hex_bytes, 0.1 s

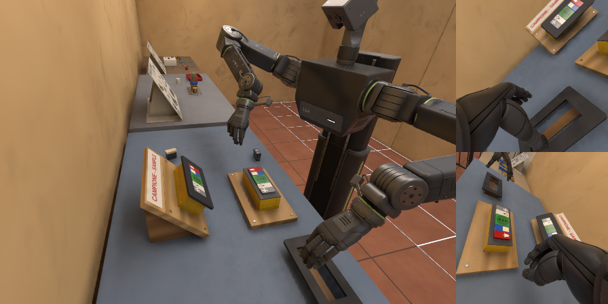R 61 404 757, 0 100 1, -42 1 -91, 6, tips 13 30 104, 19 48 105, 5 48 105, -8 34 55, -18 33 50. L 230 443 336, 0 100 0, 97 0 25, 81, tips 13 10 103, 18 -89 104, 3 -90 105, -11 -90 102, -24 -88 86. Base. Camera 539, 2 51 86, 100 -4 0

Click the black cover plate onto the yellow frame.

7BC7B880380580F79AEE08008008008008008008008008008008008008008008007F180581D800800800000800800800800800800800800800800800800800800800800800800
